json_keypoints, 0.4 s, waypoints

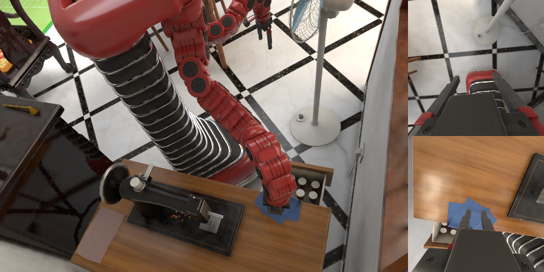R 82 -704 800, -8 5 -100, -81 58 10, 24. L 500 62 773, 0 0 -100, 0 -100 0, 80. Camera -41 -1014 1811, 3 58 -81, 88 -40 -26
{"right": {"points": [91.3, -710.9, 919.1, 99.4, -717.2, 797.5, 63.6, -691.4, 801.8]}, "left": {"points": [500.0, 61.3, 893.5, 499.7, 11.5, 773.4, 499.8, 111.5, 773.5]}}

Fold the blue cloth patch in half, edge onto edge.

{"right": {"points": [74.0, -712.8, 904.5, 88.7, -727.0, 784.2, 56.6, -696.5, 784.8]}, "left": {"points": [499.5, 60.9, 893.7, 499.3, 11.0, 773.6, 499.4, 111.0, 773.7]}}
